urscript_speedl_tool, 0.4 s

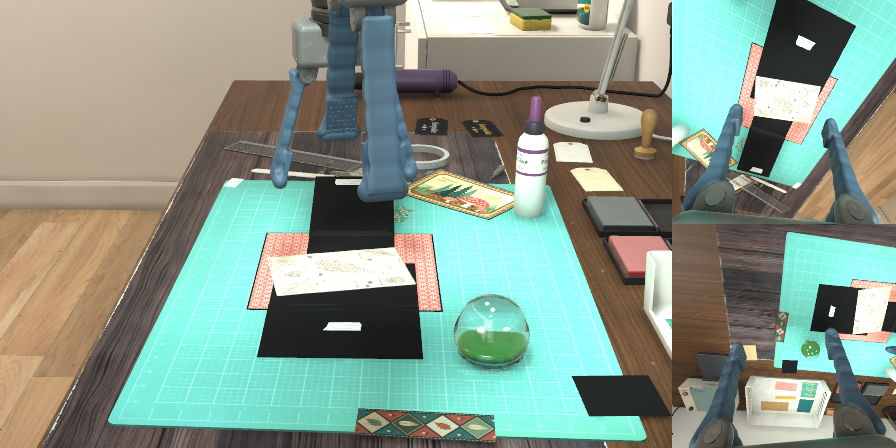R 16 236 707, 0 100 0, -21 0 98, 124. L 6 351 995, 0 100 0, -99 0 -16, 124. Camera 475, 0 38 92, 100 1 0

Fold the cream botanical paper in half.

speedl(in_tool([0.000, 0.000, 0.000, 0.00, 0.00, 0.00]), a=5) # right
rq_move(0) # right
speedl(in_tool([-0.003, 0.009, 0.139, 0.00, 0.00, -0.02]), a=5) # left
rq_move(82) # left
